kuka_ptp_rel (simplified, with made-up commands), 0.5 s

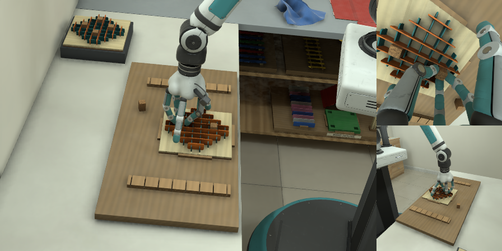R joints -20 41 106 8 30 26, 549 196 67, 2 8 -100, 97 -23 0, 16, tips 0 -14 147, 96 -31 142, 11 15 147, -9 13 146, -96 -31 142. Torso joints 710. Camera 292 1443 1068, 15 -77 -63, -97 -25 7

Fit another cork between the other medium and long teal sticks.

GRIP(17.8)
SET_thumb({thumb_x 0.0, thumb_y -6.3, thumb_z 2.5})
SET_middle({middle_x 5.1, middle_y 8.0, middle_z 4.0})
SET_ring({ring_x -2.8, ring_y 2.4, ring_z 1.2})
